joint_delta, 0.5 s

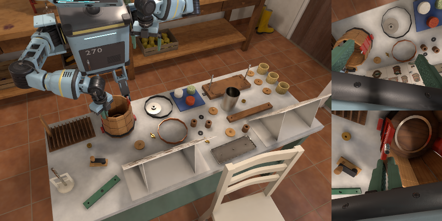R joints 116 26 -100 95 95 -82 34, 497 -99 174, 0 -1 -100, -57 82 0, 6. L joints 143 44 -83 113 -56 106 -134, 362 186 429, 0 0 -100, 49 87 0, 110. Torso joints 457. Base. Camera 1258 -109 1094, -57 26 -78, 39 92 3

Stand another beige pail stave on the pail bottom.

R494499492500493511501494 L501499500498500501500500
